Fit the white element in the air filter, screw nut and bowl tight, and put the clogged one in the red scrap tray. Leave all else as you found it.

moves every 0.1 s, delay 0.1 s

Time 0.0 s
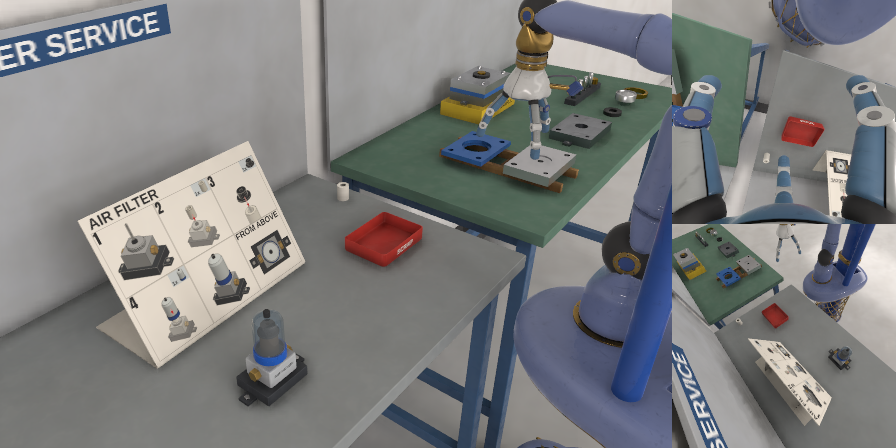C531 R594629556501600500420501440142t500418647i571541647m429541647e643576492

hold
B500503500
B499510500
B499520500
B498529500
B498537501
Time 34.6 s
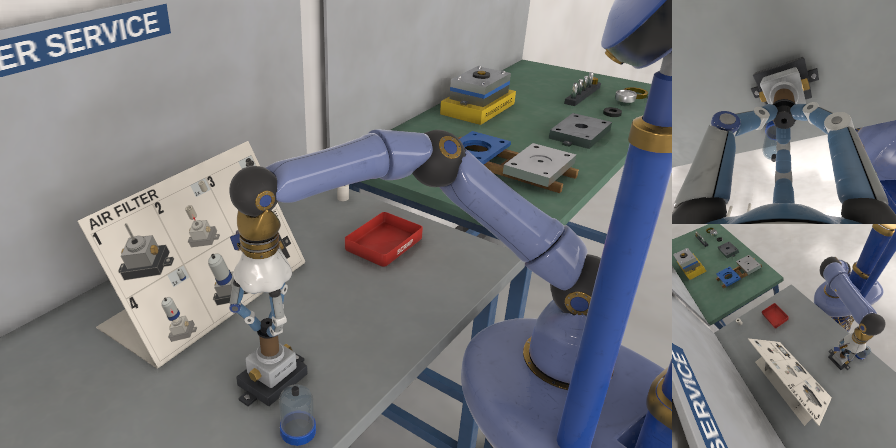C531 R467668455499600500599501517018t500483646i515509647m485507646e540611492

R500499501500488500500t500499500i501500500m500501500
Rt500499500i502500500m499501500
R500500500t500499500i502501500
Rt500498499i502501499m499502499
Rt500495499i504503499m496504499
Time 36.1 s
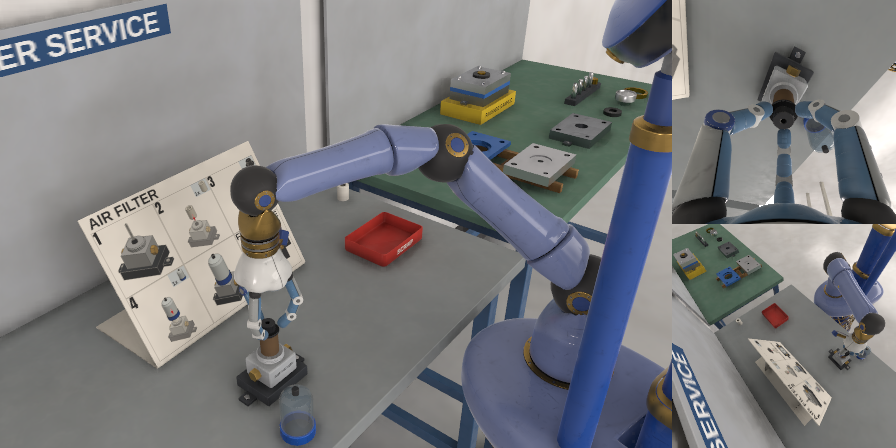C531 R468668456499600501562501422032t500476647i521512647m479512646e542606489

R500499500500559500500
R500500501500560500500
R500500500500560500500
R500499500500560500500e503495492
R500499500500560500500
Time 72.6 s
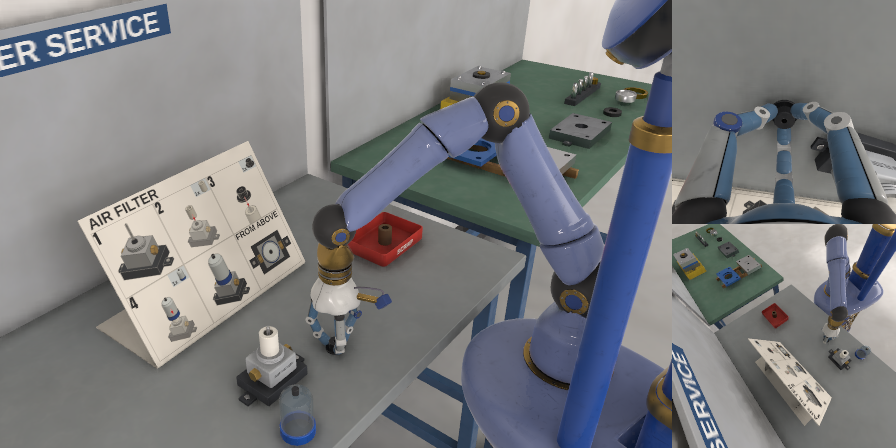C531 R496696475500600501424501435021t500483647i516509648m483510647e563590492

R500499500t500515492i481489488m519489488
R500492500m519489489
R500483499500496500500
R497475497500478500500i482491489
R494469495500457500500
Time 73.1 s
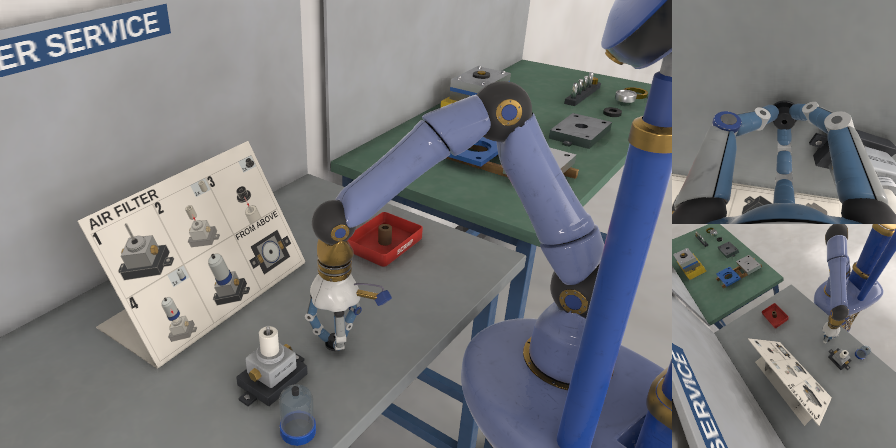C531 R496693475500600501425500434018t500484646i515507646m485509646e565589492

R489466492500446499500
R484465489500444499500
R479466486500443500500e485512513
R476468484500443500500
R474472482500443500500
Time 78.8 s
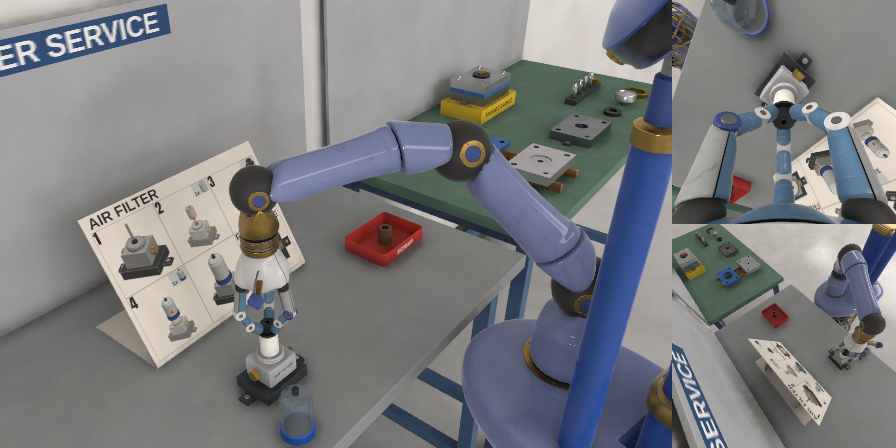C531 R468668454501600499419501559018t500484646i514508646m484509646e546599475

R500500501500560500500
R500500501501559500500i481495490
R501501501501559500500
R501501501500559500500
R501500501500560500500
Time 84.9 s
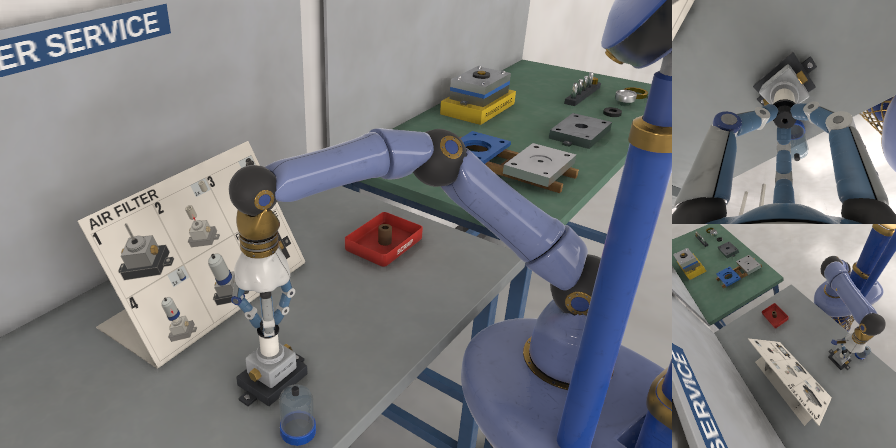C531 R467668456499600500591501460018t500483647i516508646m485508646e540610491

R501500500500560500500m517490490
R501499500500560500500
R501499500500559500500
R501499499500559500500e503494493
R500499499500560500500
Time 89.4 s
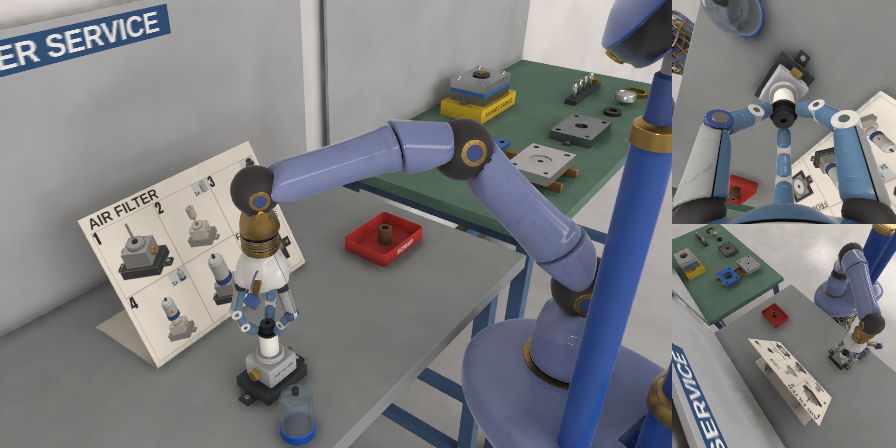C531 R468668455500600500411500546032t500477646i521512647m479512647e546599475

R500500500500441500500
R501500499500441500500
R500499499500441500500
R499499500500441500500
R500500500500440500500
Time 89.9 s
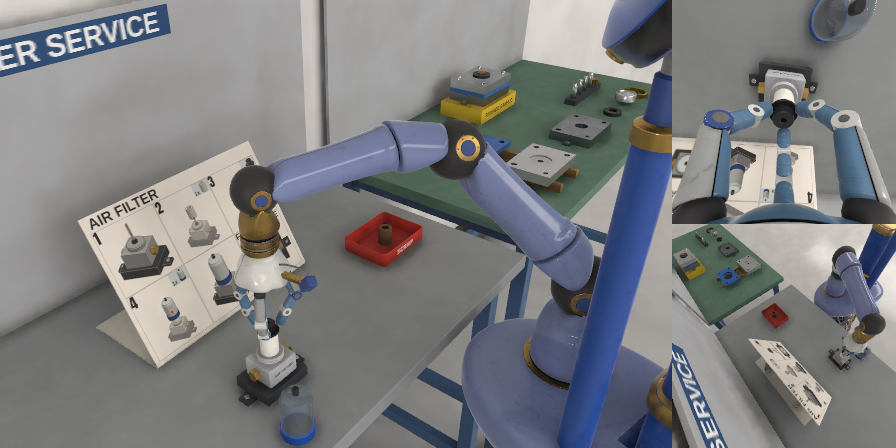C531 R468668455500600500417500444032t500477646i521512647m479512647e545601481

R500500500500440500500
R500500500500440500500e495509512
R500500501500441500500
R501500501501441500500
R501500500501440500500
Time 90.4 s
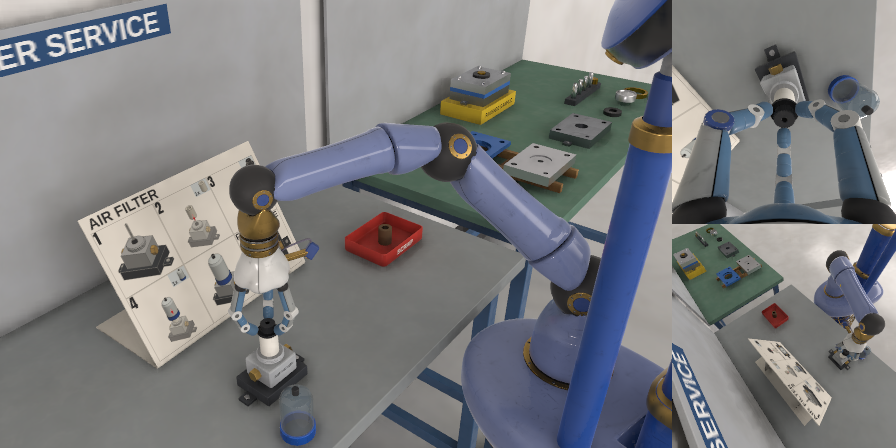C531 R467668456500600500499500400032t500477646i521512647m479512647e543605486

R500500500500440500500
R500500501500440500500
R500500500500440500500e495510510
R500500500500441500500
R500500500500441500500
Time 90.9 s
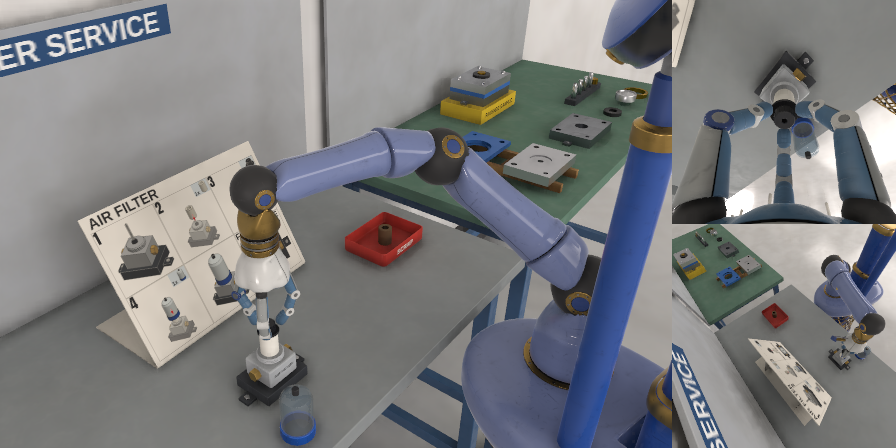C531 R467668456499600500593501463032t500477646i521512647m479512647e541609491

R501500500500441500500
R501500500500446500500t500503500i497498500m503498500
R500500500500467500500t500504500i495497500m505497500e496507505
R500500500500487500500t500504501
R500500500500498500500t500504501i495497500m505497500
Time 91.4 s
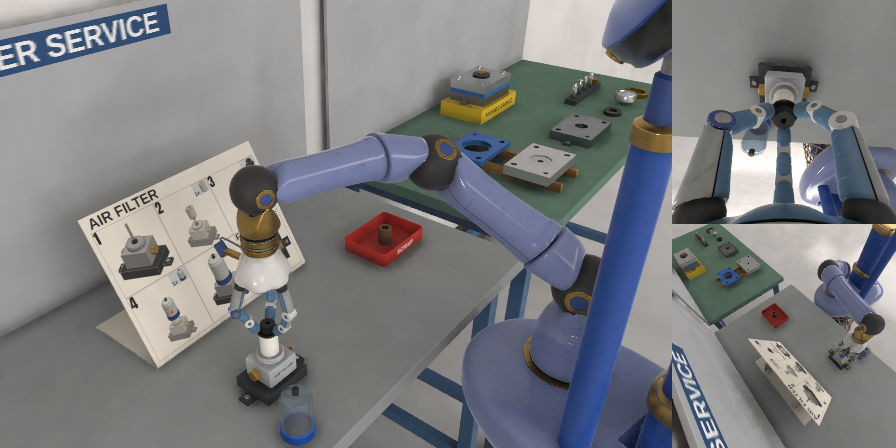C531 R467668455499600500590501543025t500480646i518510647m482510647e539613494

Rt500505500i495497500m505497500
Ri499500500m501500500
Rt500507497i492495496m508495496
Rt500512494i484491491m516491491
Rt500516491i479488487m521488487
R501500501500506500500t500513493i483490489m517491490
R501499501500527500500t500510495i486492492m514493492
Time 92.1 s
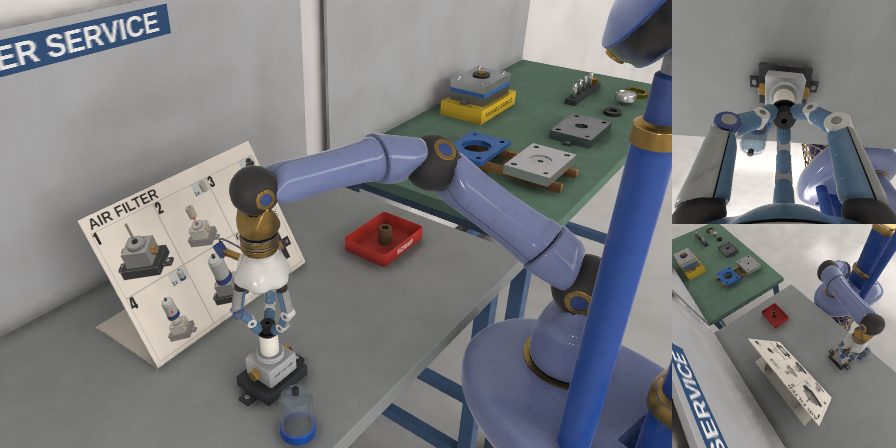C531 R467668455499600500590501543018t500483647i515509647m485508647e538614494

R501499500500547500500
R500499500500557500500t500512494i484492491m515492491
R500499500500560500500t500514494i482491490m517491491e504492493
R500499500500560500500t500515492i480490488m519490489
R501499500500559500500t500515493
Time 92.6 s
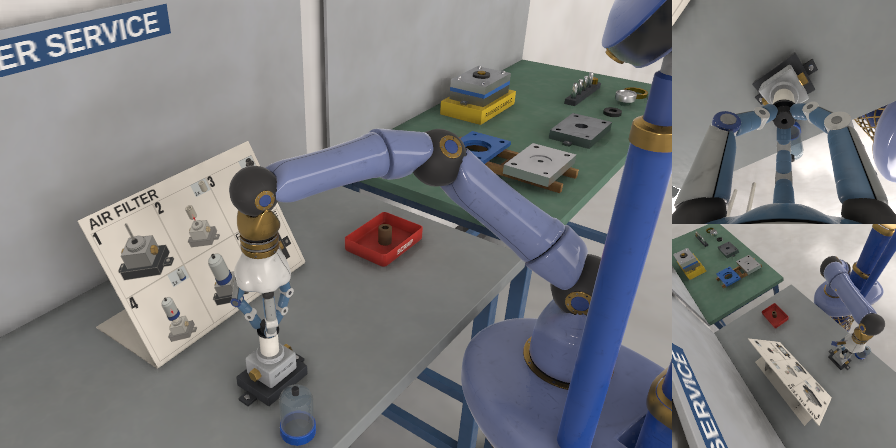C531 R467668456499600500594501467018t500483646i515508647m485508646e540610492

R501499500500560500500
R501499500500560500500
R501499500500560500500
R500499499500559500500e503494492
R500499499500560500500
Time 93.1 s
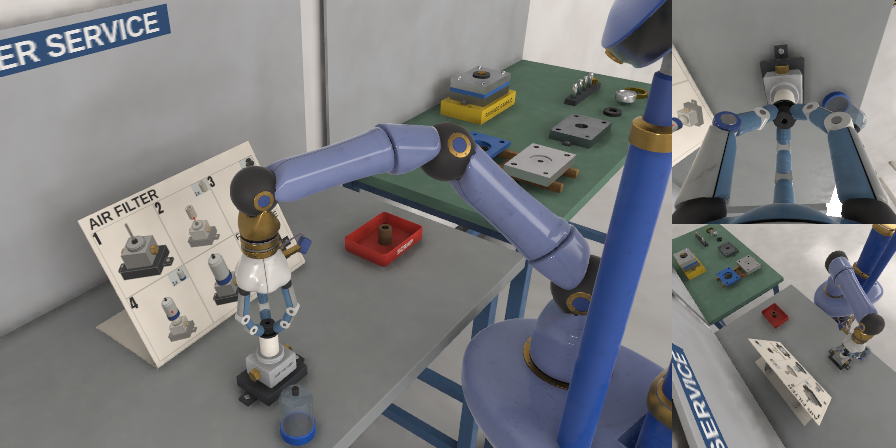C531 R468668456500600501516501401018t500483646i515508646m485508646e543605487

R500499499500559500500
R501499499500559500500
R500499499500559500500
R500499499500560500500
R501499499500559500500
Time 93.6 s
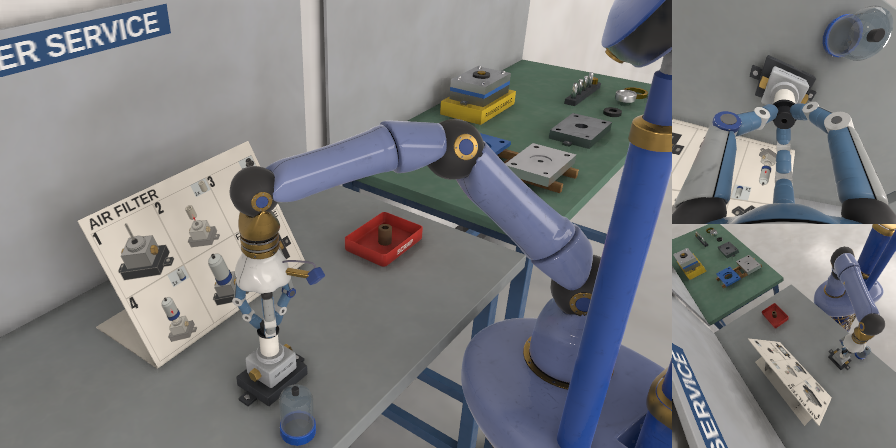C531 R468668455501600501420501440018t500483646i515508646m485508646e544601481

R501499499500559501500
R500499499500560501500e503497492
R500499499500560500500
R500499500499560500500
R500499500500559500500m519492489
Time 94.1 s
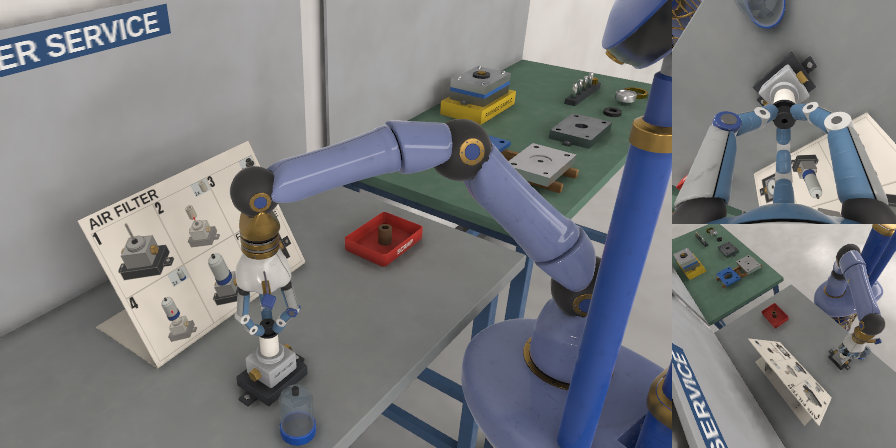C531 R468668455501600500409501542018t500483646i515508646m485508646e546600476

R500499500500559500500
R499499500500560500500
R500499500500560501500
R500499500501559500500
R500499500501560500500
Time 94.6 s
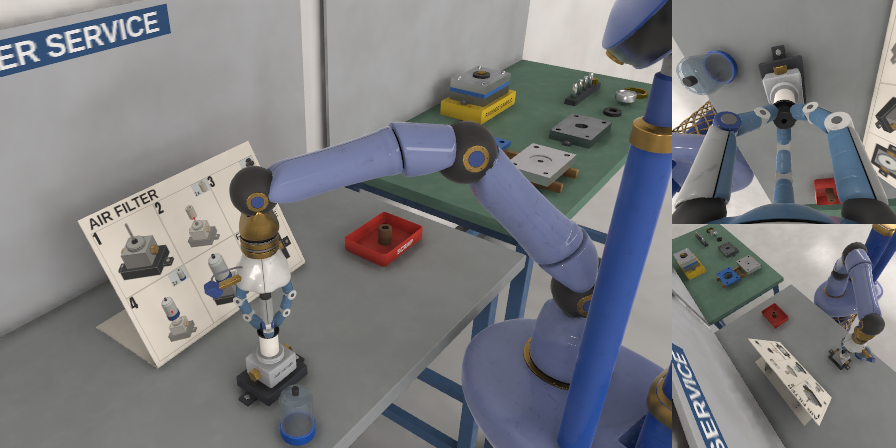C531 R467668455500600499493501600018t500484646i515508646m485509646e547598471

R499499501500560500500
R500499501500559501500
R500499501500559500500
R500499500500555500500t500510495i485493492m513493493
R500499500500533500500t500503499i495498498m504498498
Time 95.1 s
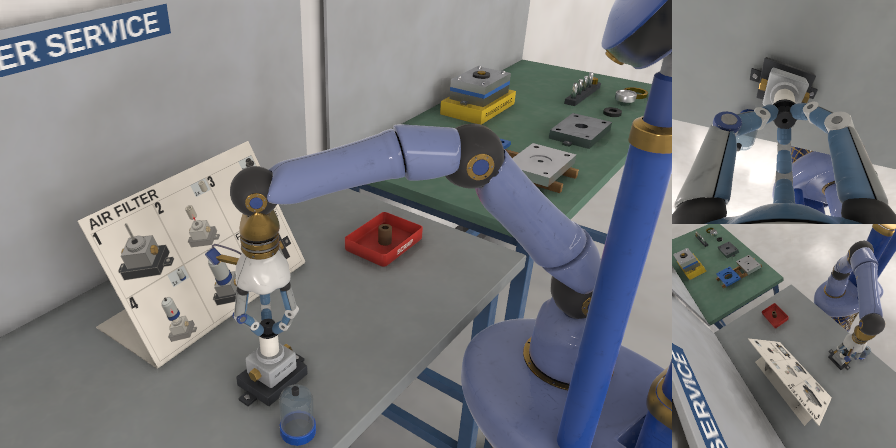C531 R467668455499600499585501553018t500484646i515508647m485509646e548597465

Rt500499500i501500500m499500500
Rt500499500i501501500m499501500
Rt500498500i501501500m499501500
Rt500498500i501501500m498501500
Rt500495500i504502500m496502500
hold
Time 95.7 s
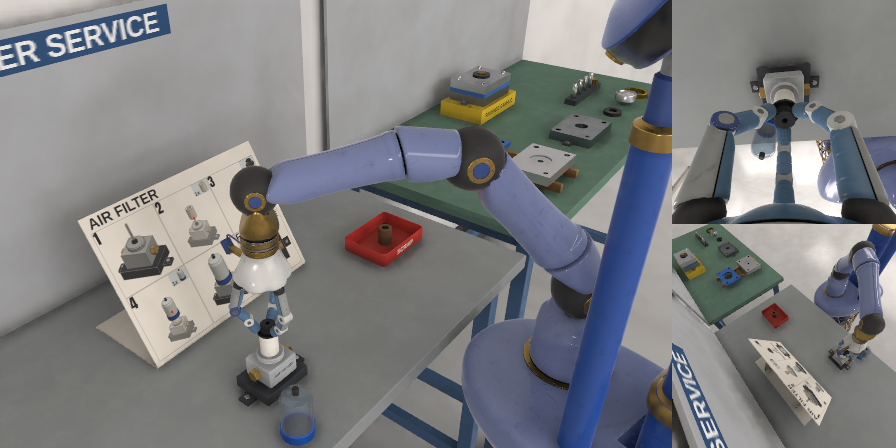C531 R467668455499600500596501527024t500480647i518510647m483510647e548597464

Ri502502500
R500500500500485500500e499500506
R500500500500462500500
R500500501500447500500
R500500501500442500500
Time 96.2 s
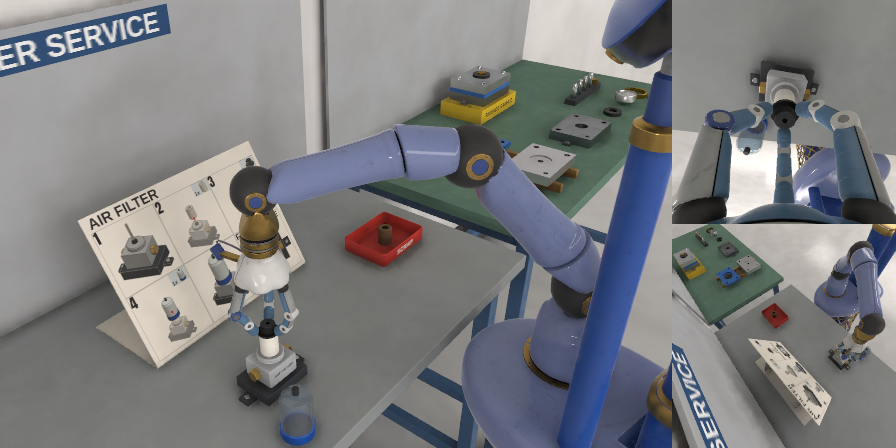C531 R467668455499600499581501558031t500476647i520512647m479512647e548597466

R500500500500441500500
R501500500500440500500
R501500500500440500500
R500499501500440500500
R500499500500441500500
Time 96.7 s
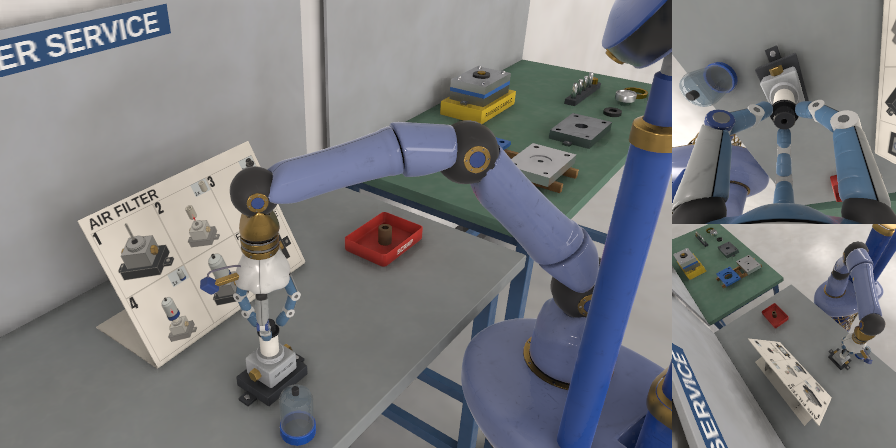C531 R467668455500600499487501599032t500476647i520512647m479512647e547598471

R500499500500441500500
R500500500500441500500e497504513
R500500501500441500500
R500500501500441500500
R501500500500441500500
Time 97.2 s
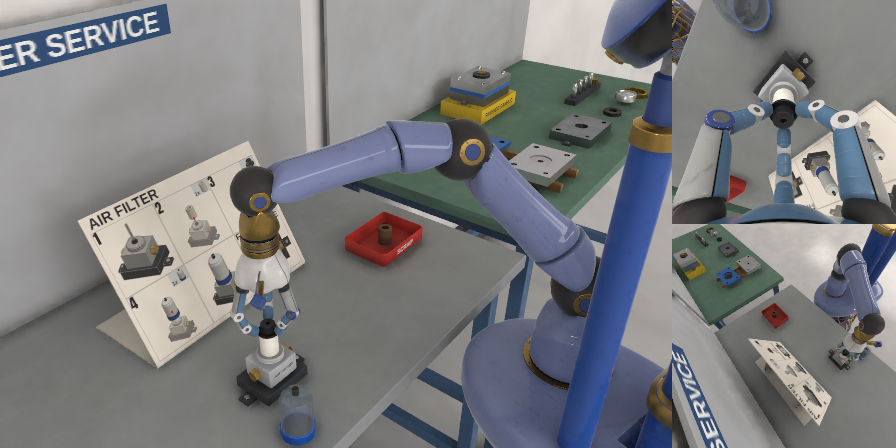C531 R468668455500600500407500537032t500476647i520512647m479512647e546599476

R500500500500440500500
R500500501500440499500
R500499500500441499500
R500500500500440500500
R500500500500440500500e496507512
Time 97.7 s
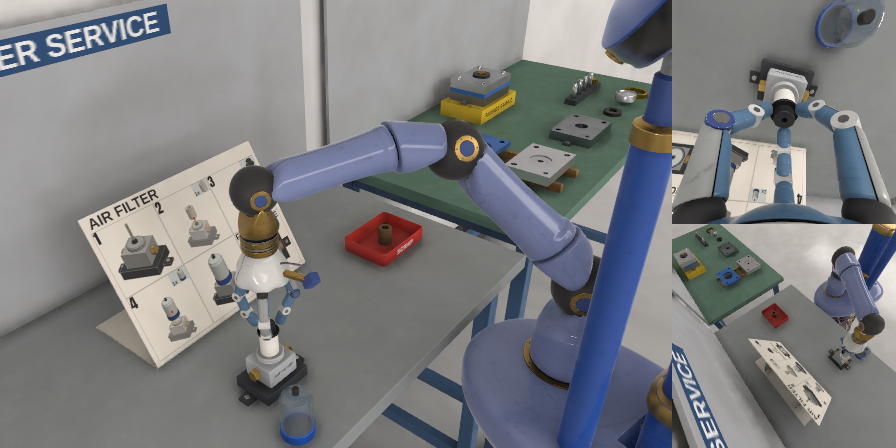C531 R468668455501600500423501436032t500476647i520512647m479512647e544602481

R501500500500440500500
R500500500500441500500
R500500500500441500500
R500500500500441500500
R500500500500441500500
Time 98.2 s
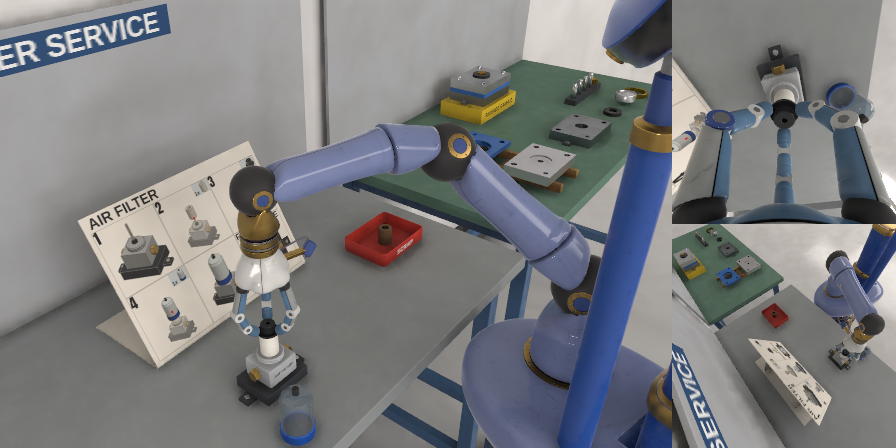C531 R467668456500600501521501402032t500476647i520512647m479512647e543605487

R501500500500441500500e495510511
R501500500500440500500
R500500500500440501500
R500500499500440500500
R500500500500441500500
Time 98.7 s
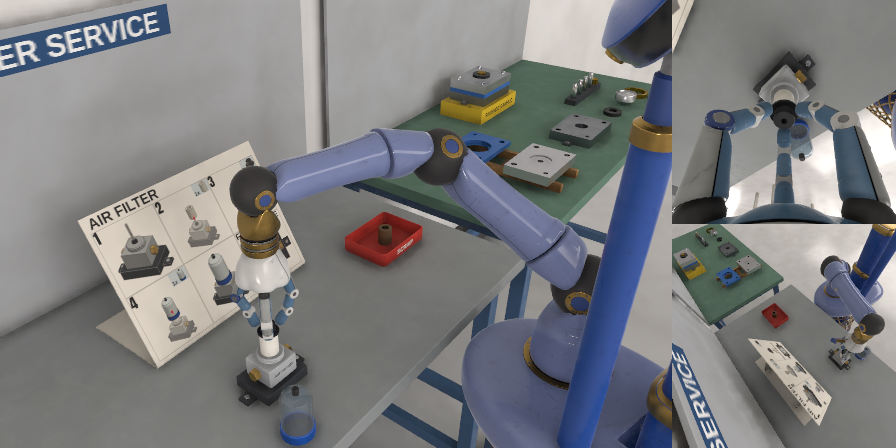C531 R467668456499600500592501462032t500476647i520512647m479512647e540609491

R500500500500441500500t500501500i499499500m501500500e495511508
R500500500500455500500t500506500i495497500m505497500
R500499500500478500500
Rt500506500i495497500
Rt500506500i494497500m505497500
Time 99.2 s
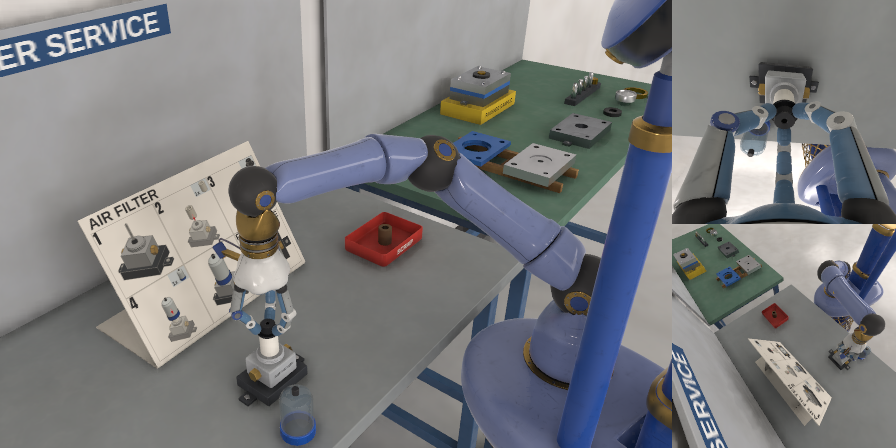C531 R467668455500600500590500543023t500481647i517510647m483510647e538614494

Rt500502499i497498499m503498499
Rt500507496i490494494m510494495
Rt500513493i483490489m517490490
Rt500516492i480488487m520489488
Ri481489488
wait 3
R500498500
hold
hold
R500498500500523500500
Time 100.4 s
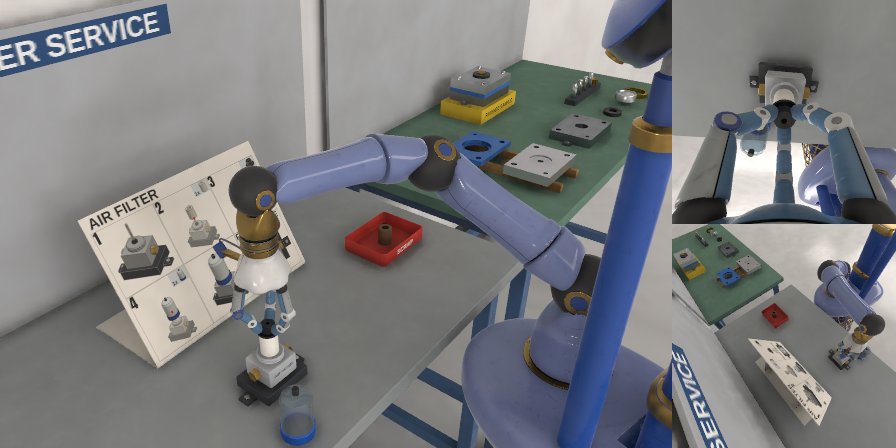C531 R467668455500600500590500543018t500484646i515509647m485509647e538614494

R500499500500547500500
R501499500500557501500
R501499500500558500500e505491494
R501499500500558500500
R500499500500558500500
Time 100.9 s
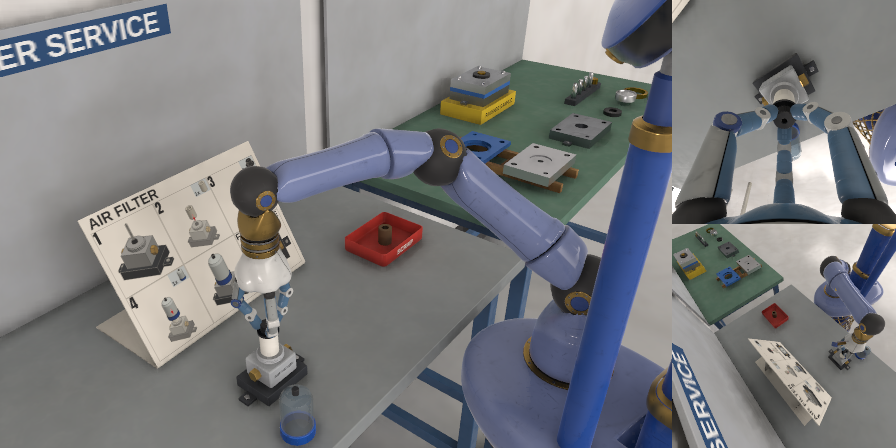C531 R467668455499600500596501471018t500484646i515508647m485509646e540610492

R501499500500558500500
R500499500500558500500
R501499500500558500500m517488489e503494493
R500499500500558500500
R500499500500558500500
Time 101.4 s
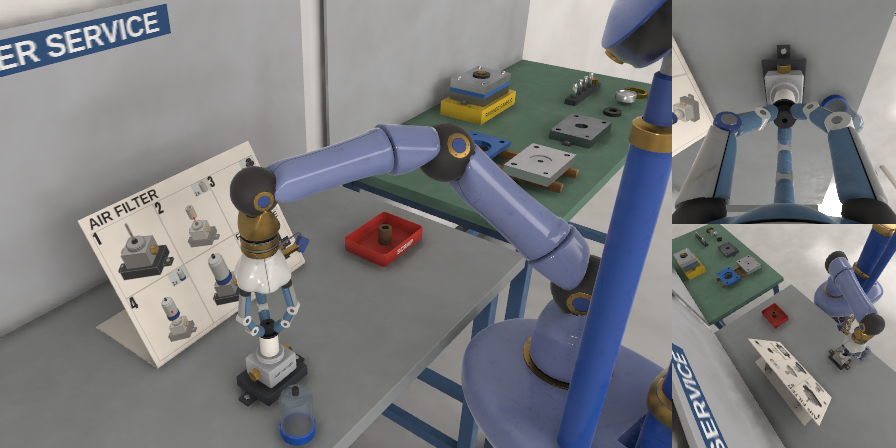C531 R467668456499600501522501402018t500484646i515508647m485509646e543605487

R500499500500558500500
R500499500500557500500
R501499499500558500500
R501499499500558500500
R500499499500558500500
